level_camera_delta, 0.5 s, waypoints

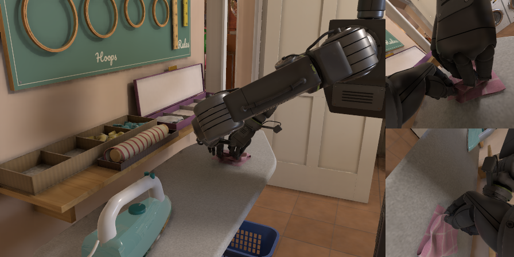R 161 452 1105, -9 91 41, -78 20 -60, 0, tips 12 38 103, 17 47 106, 4 45 105, -11 41 102, -23 42 92. L 98 461 1142, 11 94 33, -21 35 -91, 0, tips 12 -32 106, 17 -44 106, 5 -42 107, -11 -39 102, -23 -40 92. Base. Camera 1366, 0 30 95, 100 0 0

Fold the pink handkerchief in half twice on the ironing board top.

R500499501499500501500t503513494i499489496m500496498r500501500l500500500 L504504495499500499500t503473489i499516493m499509495r500499500l500500500 B500500500
